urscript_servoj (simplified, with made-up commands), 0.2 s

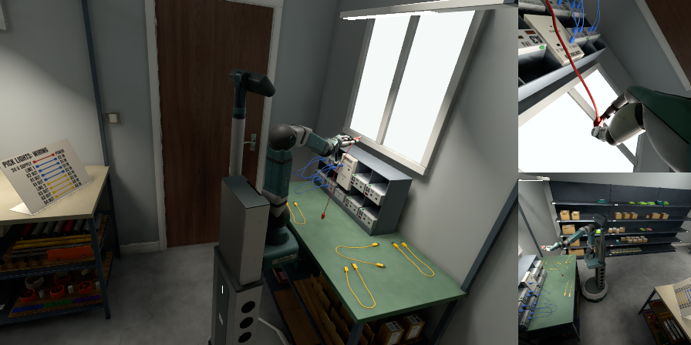R joints -21 -12 126 -30 -96, 579 157 523, 95 -28 15, 29 96 -2, 4, tips 17 33 125, 16 59 126, 7 45 62. Torso joints 637. Base. Camera -506 -831 918, 44 79 -41, 89 -45 10
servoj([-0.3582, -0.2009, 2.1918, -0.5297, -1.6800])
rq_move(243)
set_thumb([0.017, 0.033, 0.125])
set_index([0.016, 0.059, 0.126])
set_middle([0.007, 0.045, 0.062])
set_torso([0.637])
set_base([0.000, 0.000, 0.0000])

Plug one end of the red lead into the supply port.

servoj([-0.3195, -0.1360, 2.1784, -0.5812, -1.6808])
rq_move(255)
set_thumb([0.018, 0.042, 0.122])
set_index([0.018, 0.049, 0.122])
set_base([0.000, 0.000, 0.0001])
